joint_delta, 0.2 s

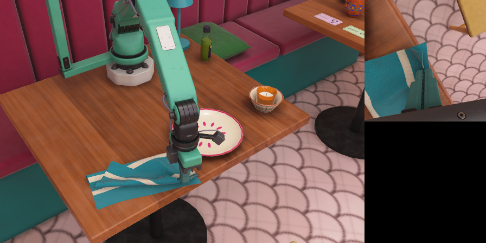R joints 17 51 72 57 -90, 557 -167 780, -1 0 -100, 96 -28 -1, 1. Camera 1139 -616 1578, -62 46 -64, 60 80 1

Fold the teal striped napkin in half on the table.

R500513497489500499
